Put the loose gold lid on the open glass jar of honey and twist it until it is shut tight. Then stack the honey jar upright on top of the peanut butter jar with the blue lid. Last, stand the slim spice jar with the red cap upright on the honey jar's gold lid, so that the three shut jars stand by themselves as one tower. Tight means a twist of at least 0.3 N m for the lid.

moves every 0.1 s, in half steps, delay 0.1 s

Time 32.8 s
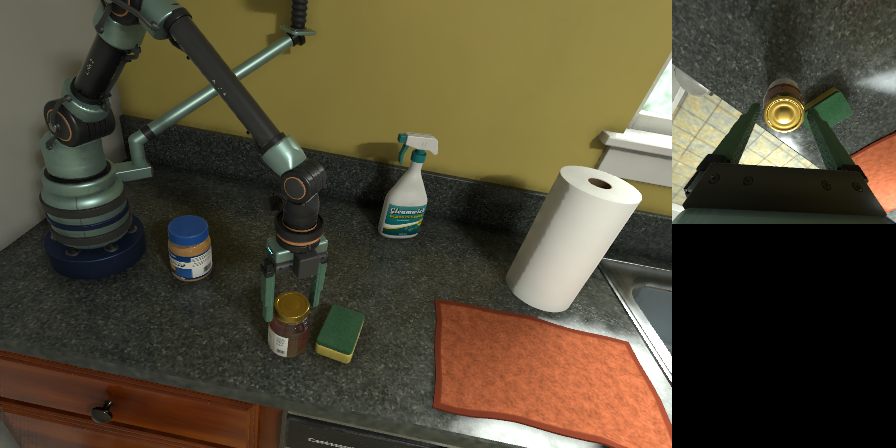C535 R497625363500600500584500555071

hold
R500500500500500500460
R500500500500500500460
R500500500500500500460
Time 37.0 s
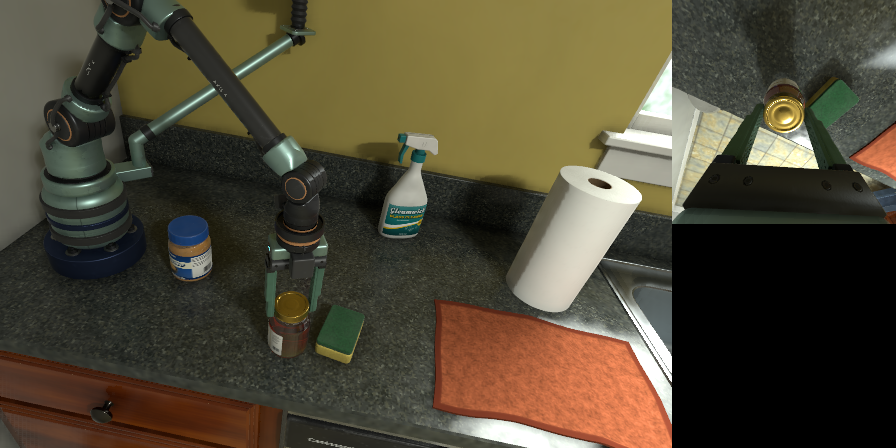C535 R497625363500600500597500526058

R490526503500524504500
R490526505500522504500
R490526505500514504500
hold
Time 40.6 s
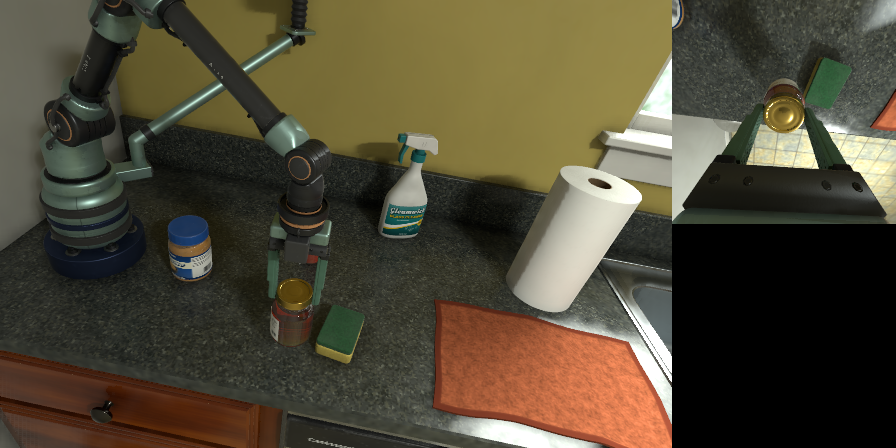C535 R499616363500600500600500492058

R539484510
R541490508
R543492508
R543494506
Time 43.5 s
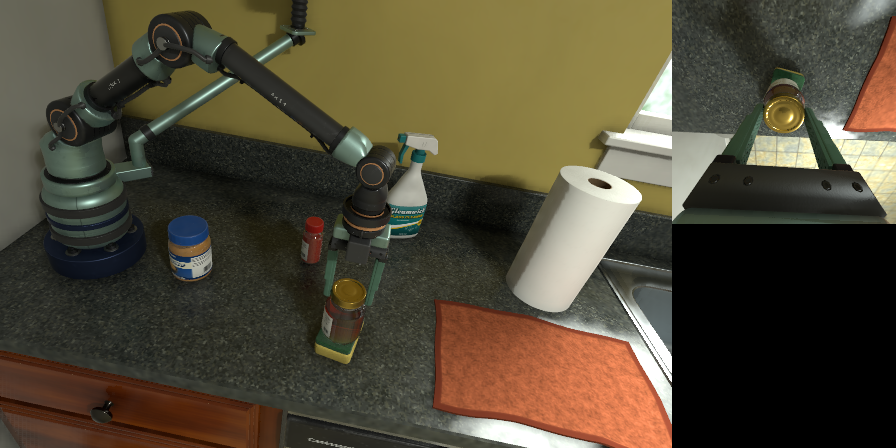C535 R519619368500600500598500482058

hold
hold
R494516501
R494520503502502504500
R492524503
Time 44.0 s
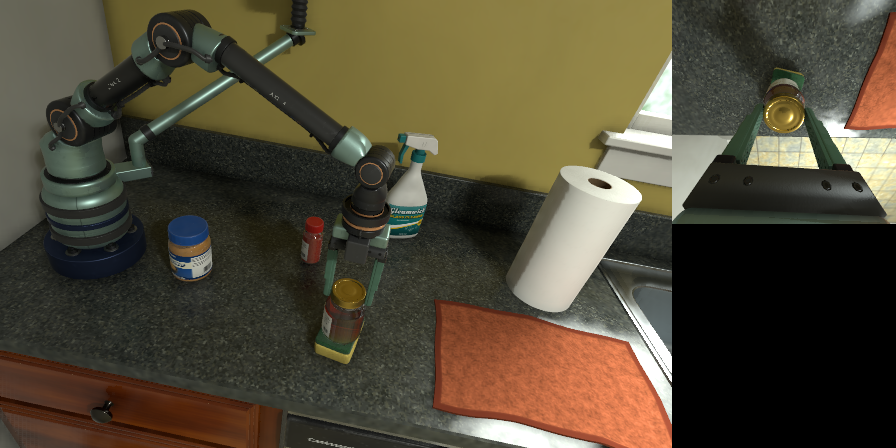C535 R519620368500600500598500480058

R490526503503500506500
R490526503
R490526503502504504500
R490524503500516504500
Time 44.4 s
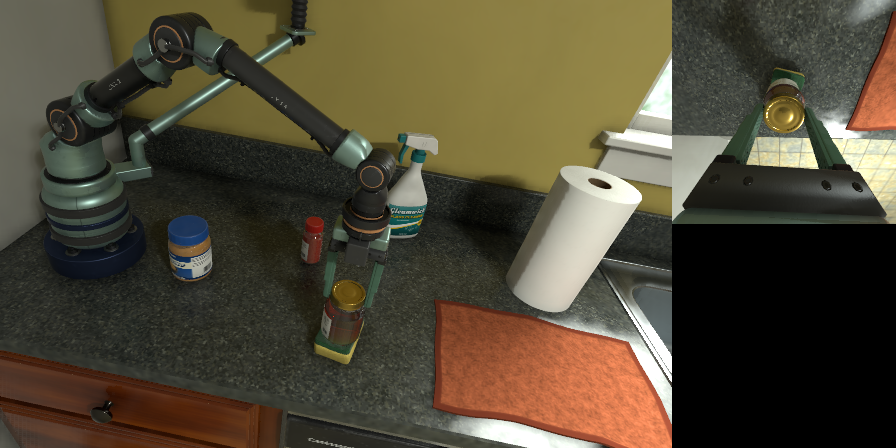C535 R519620368499600500598501480058

R490524503501530506500
R492524503501538506500
R492522503500536504500
R490522503500524504500
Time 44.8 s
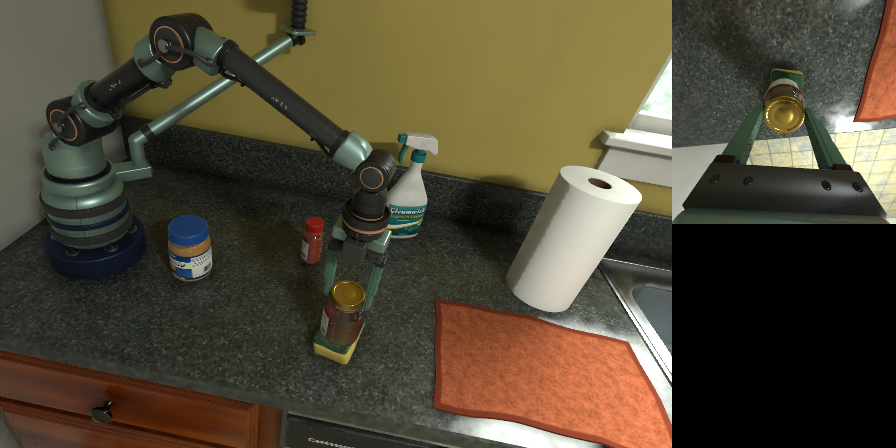C535 R519621368499600500592501460058

hold
hold
R492522501500518504500
R492522501500532504500
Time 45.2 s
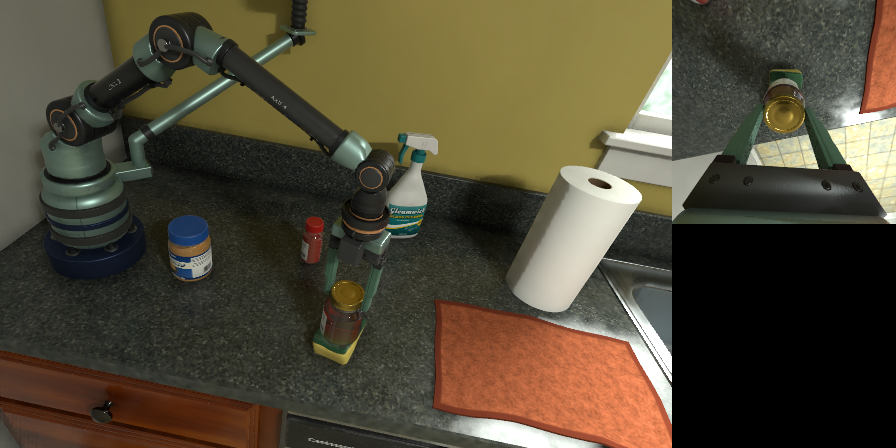C535 R519621368499600500588501453058

R492522503500536504500
R492522503500534504500
R492522503500524504500
hold
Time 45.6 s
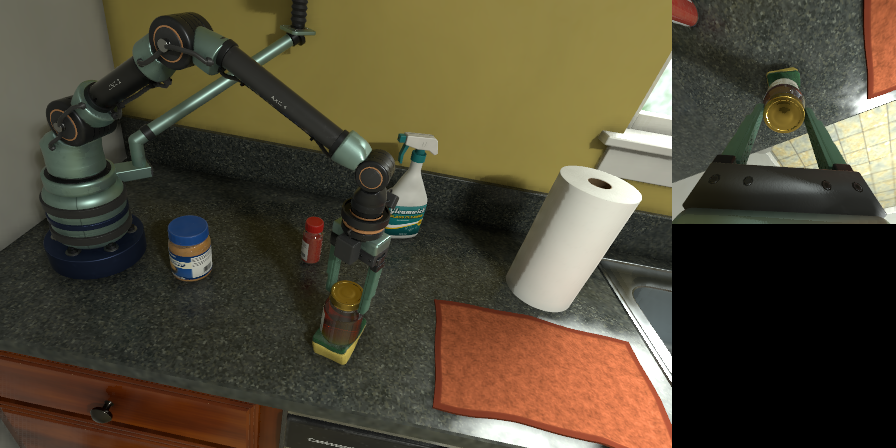C535 R519621368499600500575501434058

hold
R496512500
R498500500500502502500
R500490500500502500500
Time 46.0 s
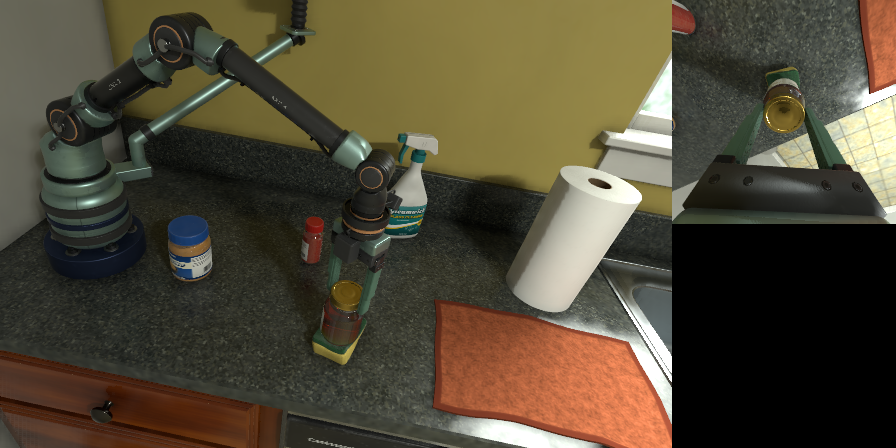C535 R519620368499600500574501432058

R504482500500502498500
R502476500500500498500
R494474501
R476476504
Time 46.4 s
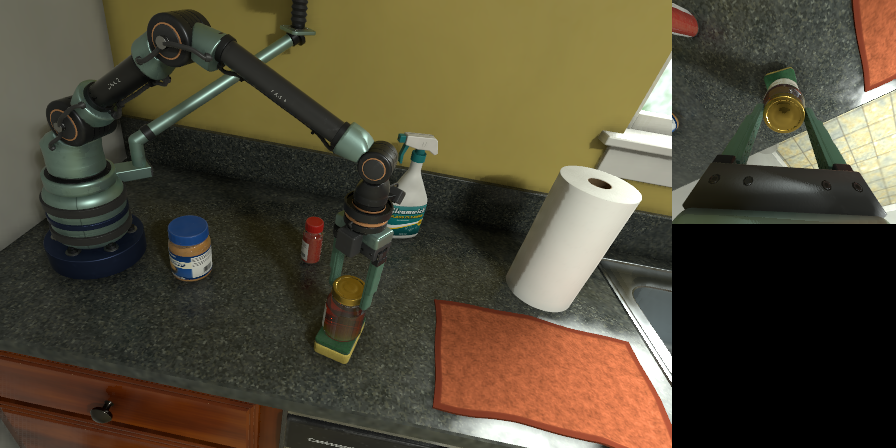C535 R519616368500600500574500432058

R459482510500498500500
R445488513500492500500
R435496516500488500500
R431500516500488502500
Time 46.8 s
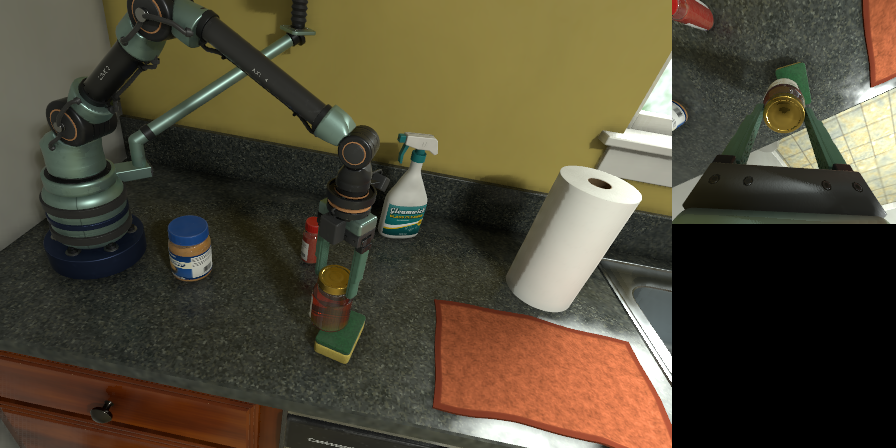C535 R509614370501600500576499435058

R429502517500488502500
R431502516500488502500
R429504517500488502500
R429506517500488502500
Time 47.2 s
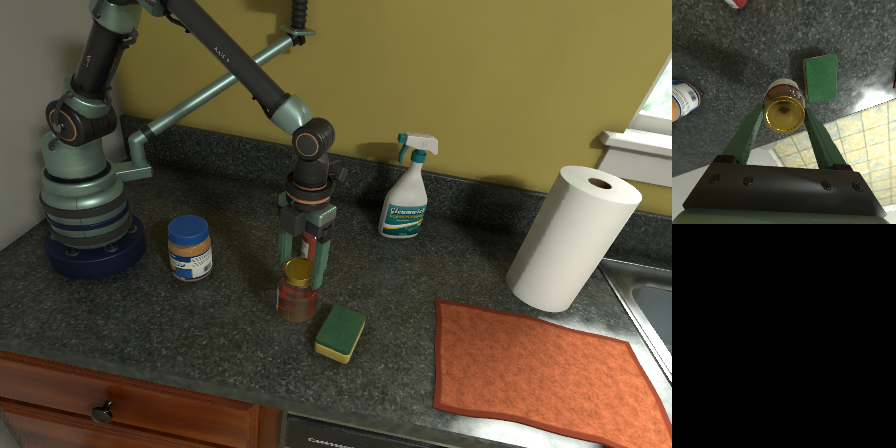C535 R495615374500600500582500442058

R431504516500488500500
R431504516500488500500
R429506517500488502500
R431508516500488502500
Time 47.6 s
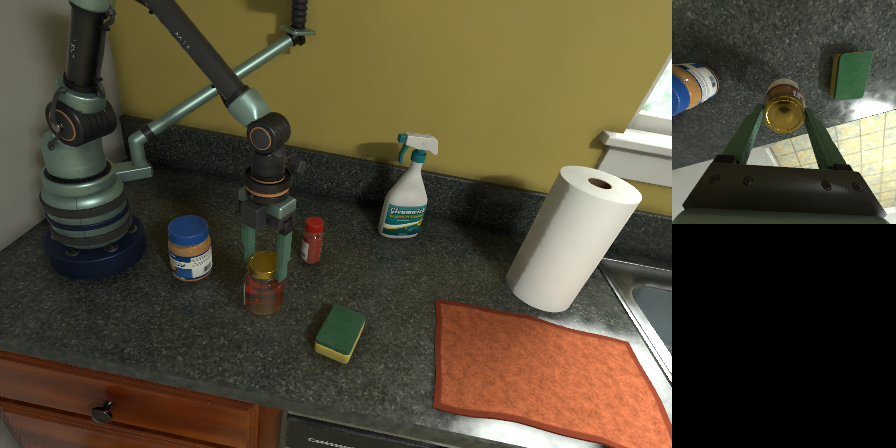C535 R479617378501600499587499450058

R437510516500488502500
R447518513500492502500
R455524510500496502500
R470524507
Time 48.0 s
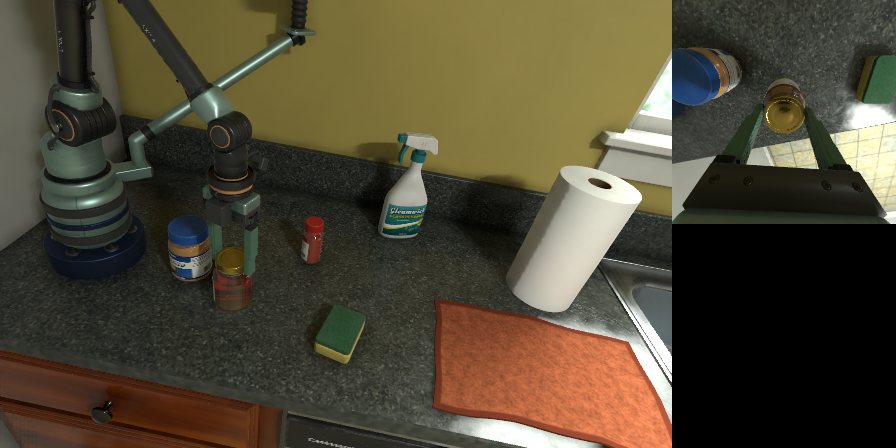C535 R467621381500600500590500456058

R488520503
R496510500500500500500
R500502500
hold
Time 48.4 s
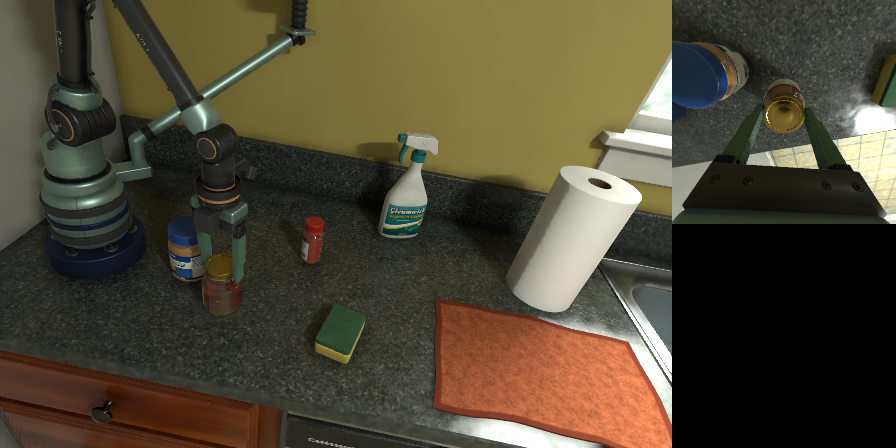C535 R464624381500600500590500457058

hold
R500502500
R500506500
R498508500
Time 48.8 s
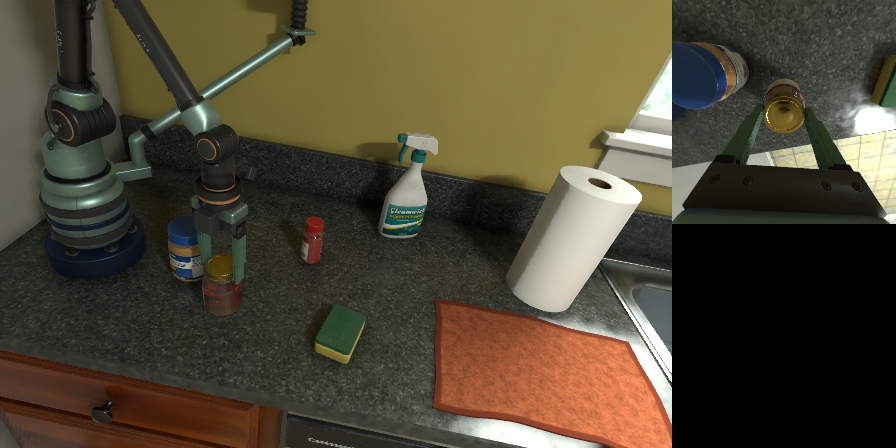C535 R464625381500600500590500457058

R496506502
R496510502500500502500
R494514503
R492518505
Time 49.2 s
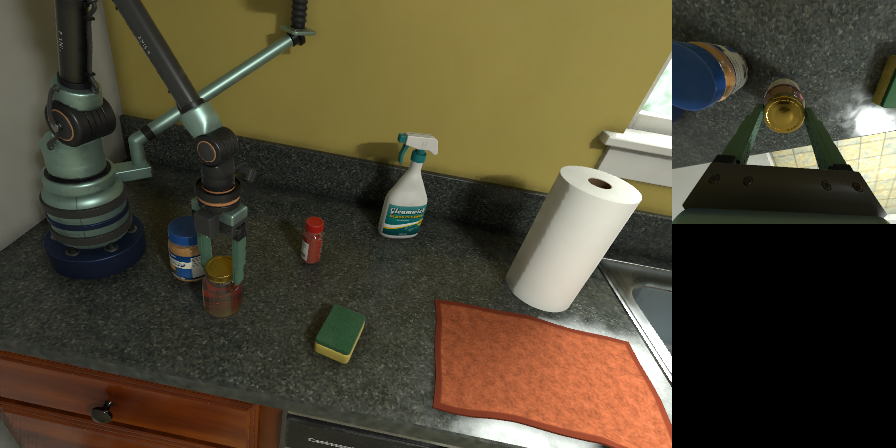C535 R464626381499600500590500457058

R490520505
hold
hold
R490524505502500504500
R488526505
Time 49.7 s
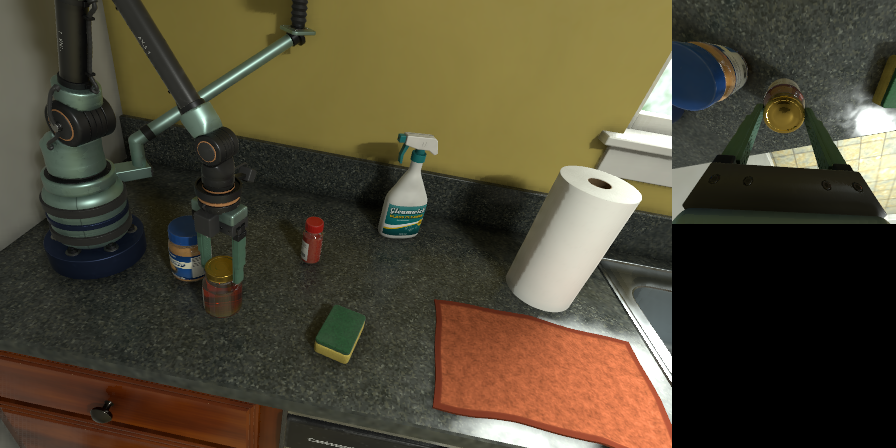C535 R464626381499600500590500457058

hold
R488528505
R488530505
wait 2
R486530505502506504500
R486530505502512504500
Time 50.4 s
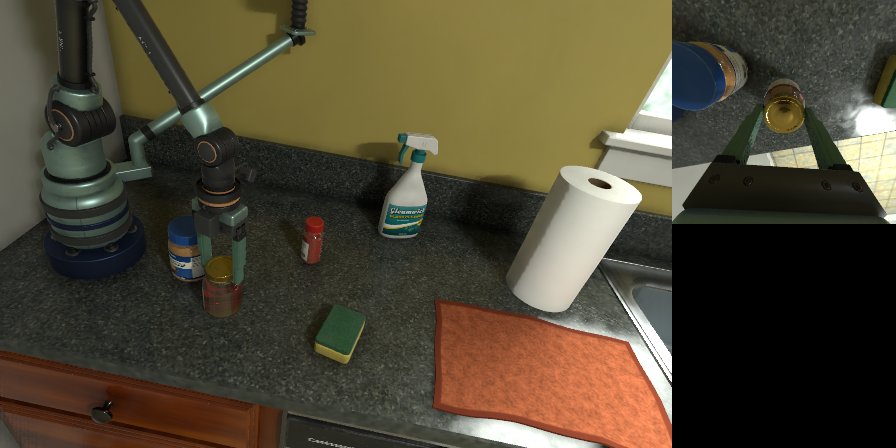C535 R464626381500600500590500456058

R488530505502518504500
R488530505503522506500
R488530505503522506500
R488530505500522504500
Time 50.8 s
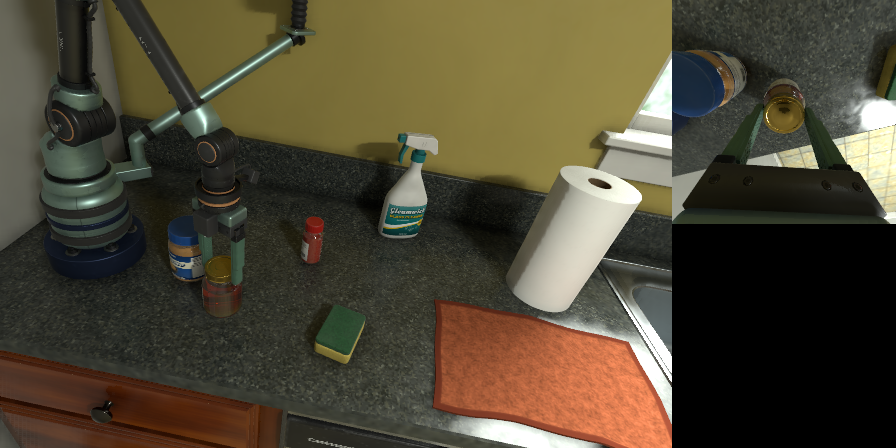C535 R464626381499600500584501446058

R488530505500520504500
R488530505500518504500
R488528505500514504500
hold
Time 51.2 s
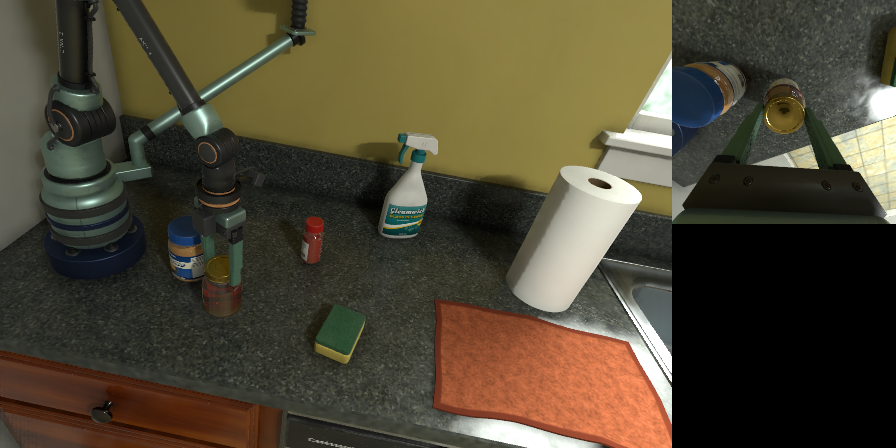C535 R464626382499600500577501437058

hold
R492520503500502502500
R494512503
R498504502500502500500
R500500500500502498515
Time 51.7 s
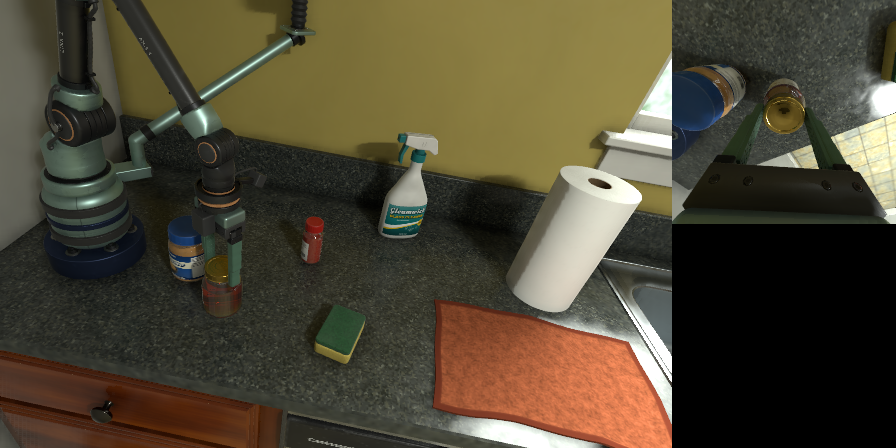C535 R464626382499600500576500435058

R502500500500500500509
R502500500500500500500
hold
R500498500
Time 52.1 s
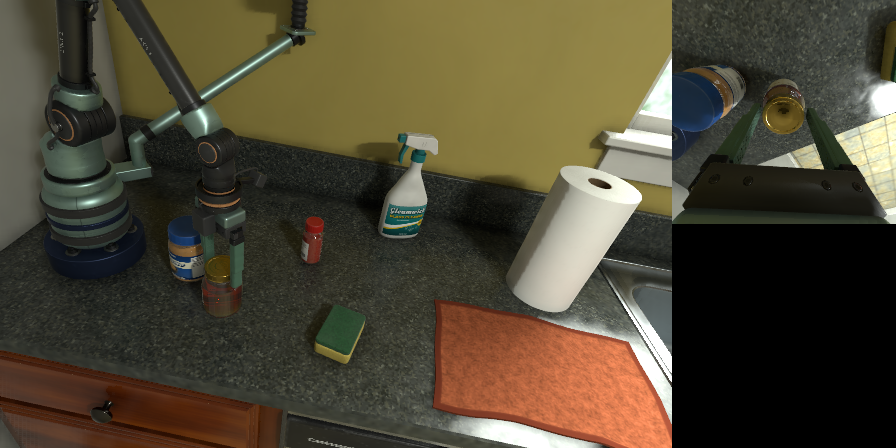C535 R464626382500600500576500435067

R500488498
R498478498
R498474500
R500478500
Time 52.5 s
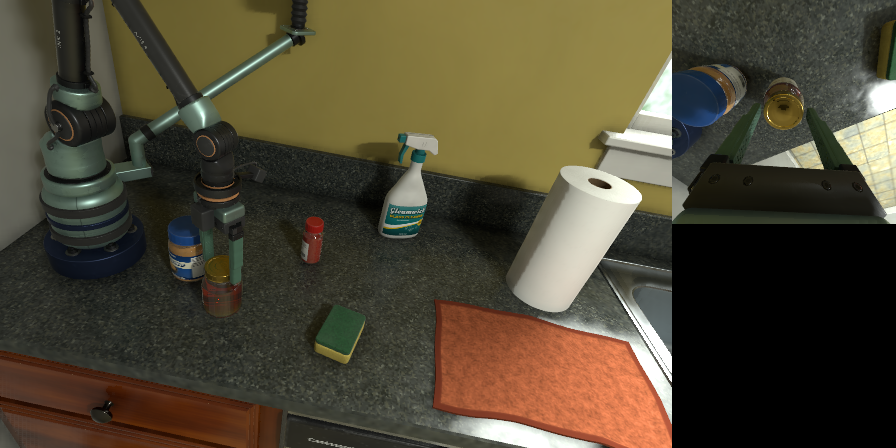C535 R464622381500600500576500435067

R502486500
hold
hold
R500500500500500500473
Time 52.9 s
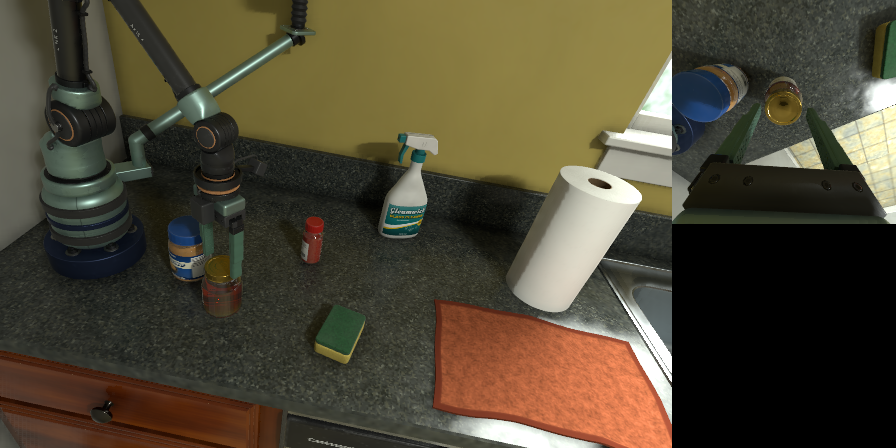C535 R464620381500600500576500435067

hold
hold
hold
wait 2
R498504500
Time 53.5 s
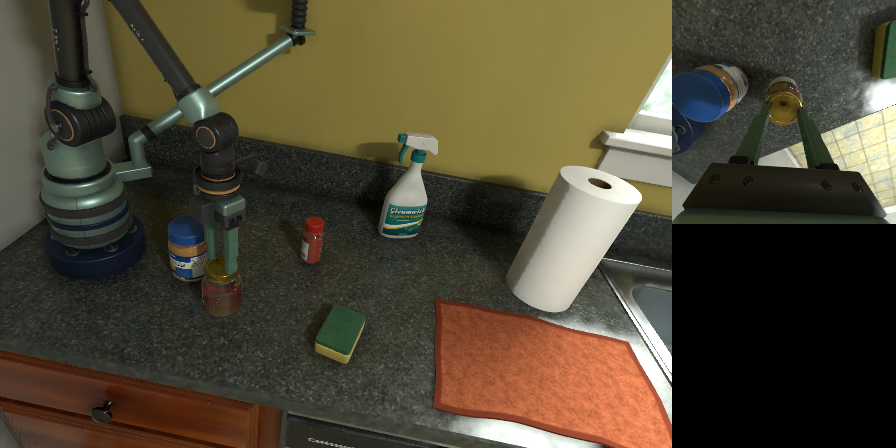C535 R464620381500600500576500435040

R498510500
R498512500
R496514500500500502500
R494520503
R492526503
